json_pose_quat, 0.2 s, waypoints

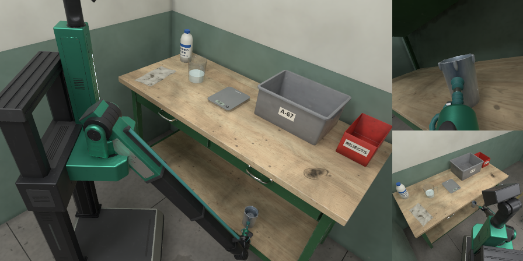R 797 56 327, 33 92 21, 94 -34 0, 40. Camera 356 -977 1848, 6 78 -62, 100 -3 6
{"arm": {"position": [0.797, 0.056, 0.327], "rotation": [0.447, -0.516, -0.360, -0.636], "gripper": 0.040}}

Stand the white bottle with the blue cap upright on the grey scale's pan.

{"arm": {"position": [0.778, 0.018, 0.346], "rotation": [0.449, -0.514, -0.359, -0.637]}}
